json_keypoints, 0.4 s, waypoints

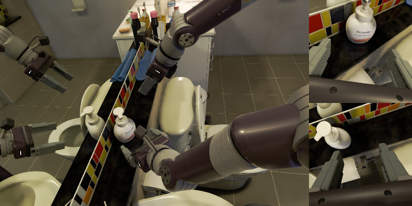R 648 -177 209, 57 -7 -82, -13 -99 -1, 60. L 654 -14 114, 62 -63 -46, -71 -70 0, 94. Camera 484 322 616, 21 -69 -69, -98 -17 -13
{"right": {"points": [579.6, -168.2, 307.5, 653.4, -137.0, 209.6, 642.8, -216.3, 209.0]}, "left": {"points": [579.4, 62.3, 169.1, 613.4, -53.5, 113.4, 694.9, 26.3, 114.0]}}

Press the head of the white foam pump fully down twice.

{"done": true}
